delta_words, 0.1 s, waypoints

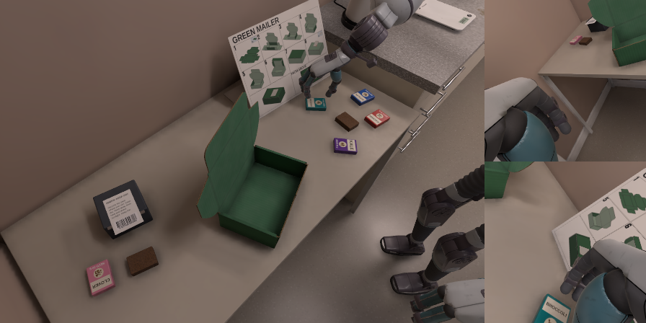R 281 760 867, 1 100 0, -100 1 2, 53, tips 21 21 153, 30 95 154, 5 95 155. L 390 671 126, -7 100 -1, 99 7 12, 47, tips 21 -25 153, 30 -91 155, 6 -92 155. Base. Camera 1628, 0 81 59, 100 0 0

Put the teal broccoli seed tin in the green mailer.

R down 28 away 2 tipaway 0 open 19t500489500i500511500m500511500 L left 1 away 1 tipaway 0 open 1t500500500i500500500m500500499 B500500500
